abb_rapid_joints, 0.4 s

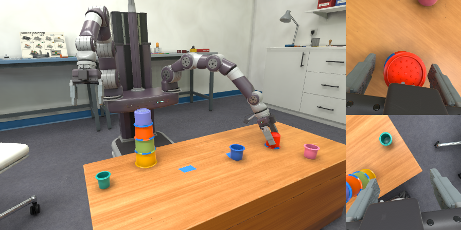R joints 22 0 10 116 0 34 0, 409 -330 293, 31 -13 -94, -37 -93 0, 90. L joints 29 60 20 55 1 15 -1, 609 492 41, 44 24 -87, 48 -88 0, 94. Torso joints 291. Base. Camera 1261 -360 486, -86 40 -31, 42 90 -2
T_ROB_R: MoveAbsJ [22.0,0.0,10.4,116.1,-0.1,34.0,0.0], vmax, fine, tool0;
T_ROB_R: g_MoveTo 90.0;
T_ROB_L: MoveAbsJ [28.9,59.6,20.3,55.0,0.7,15.2,-0.9], vmax, fine, tool0;
T_ROB_L: g_MoveTo 93.6;
Set_torso [290.7];
Set_base [0.0,0.0,0.0];

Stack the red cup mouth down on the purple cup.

T_ROB_L: MoveAbsJ [28.9,59.6,20.4,55.0,0.6,15.2,-0.8], vmax, fine, tool0;
T_ROB_L: g_MoveTo 59.4;
Set_base [0.1,0.0,0.0];
